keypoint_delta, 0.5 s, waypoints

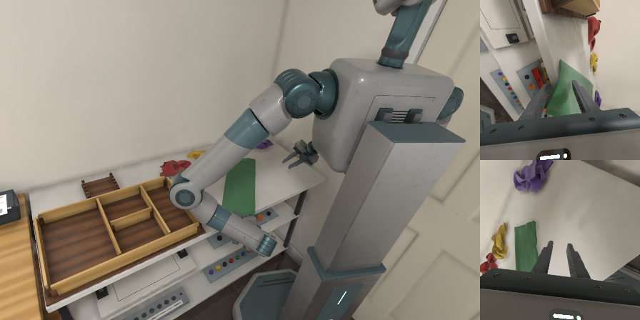R 355 776 1161, -42 82 39, 80 54 -27, 34. L 84 866 803, -37 47 80, -20 -88 43, 60. Base. Camera 855, 7 56 83, 99 -12 0

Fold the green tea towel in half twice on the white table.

R499499500501501501501501501 L499480500502496502502504498 B500500500
